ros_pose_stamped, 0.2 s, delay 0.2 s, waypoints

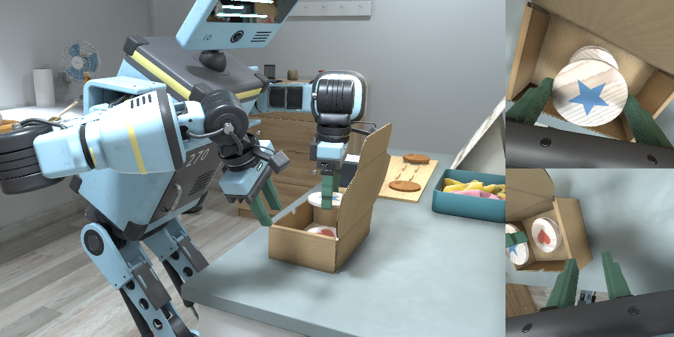R 439 -330 134, 19 45 -87, -5 -88 -47, 30. L 488 -129 111, 0 0 -100, 16 -99 0, 88. Base. Camera 780 -1100 447, -42 87 -27, 90 44 1
right_pose: {position: {x: 0.4389, y: -0.3298, z: 0.1345}, orientation: {x: -0.966, y: 0.049, z: -0.088, w: 0.238}}
right_gripper: {position: 0.0302}
left_pose: {position: {x: 0.4882, y: -0.1293, z: 0.1114}, orientation: {x: -0.997, y: -0.080, z: 0.002, w: 0.002}}
left_gripper: {position: 0.0882}
base: {forward: 0.0000, left: 0.0000, turn_left: 0.000}

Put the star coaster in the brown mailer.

right_pose: {position: {x: 0.4394, y: -0.3300, z: 0.1349}, orientation: {x: -0.966, y: 0.049, z: -0.088, w: 0.236}}
left_pose: {position: {x: 0.4881, y: -0.1405, z: 0.0564}, orientation: {x: -0.997, y: -0.079, z: 0.001, w: 0.000}}
left_gripper: {position: 0.0837}
base: {forward: 0.0005, left: 0.0001, turn_left: 0.000}
